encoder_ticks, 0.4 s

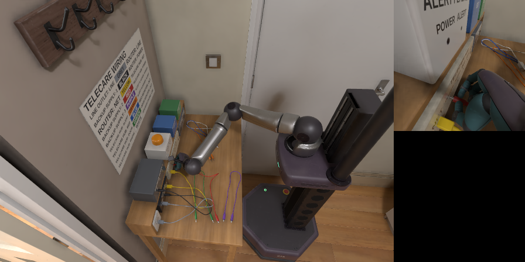R joints 27 99 75 84 -142 95 162, 670 24 826, 54 2 -84, 4 -100 0, 1, tips 17 35 107, 19 57 108, 7 45 63, -10 43 55, -22 42 51. Torso joints 727. Base. Camera 394 685 1845, 14 -67 -73, -99 -13 -6
2355,3178,2905,3003,434,3127,3895,1,17,35,107,19,57,108,7,45,63,-10,43,55,-22,42,51,727,0,0,2048

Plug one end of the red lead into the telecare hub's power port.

2352,3175,2908,2999,437,3127,3893,0,19,47,101,21,44,100,7,45,63,-10,44,55,-22,42,51,728,0,0,2048
